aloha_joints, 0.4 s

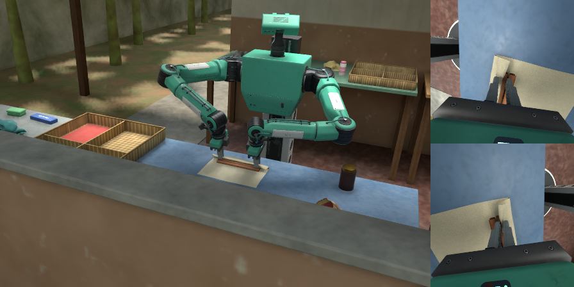R joints 95 29 -111 99 108 -77 -25, 514 -111 39, -30 0 -96, -96 0 30, 6. L joints 74 26 -83 97 91 -97 -19, 514 70 37, -29 0 -96, 96 0 -29, 16. Torso joints 556. Base. Camera 2157 549 903, -84 -35 -41, -40 92 2
[1.285, 0.459, -1.447, 1.693, 1.589, -1.696, -0.330, 0.14, 1.664, 0.512, -1.945, 1.735, 1.882, -1.351, -0.445, 0.05, 0.556, 0.000, 0.000, 0.000]

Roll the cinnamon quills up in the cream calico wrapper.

[1.297, 0.484, -1.462, 1.780, 1.462, -1.640, -0.289, 0.22, 1.692, 0.536, -1.962, 1.829, 1.733, -1.265, -0.346, 0.22, 0.556, 0.000, 0.000, 0.000]
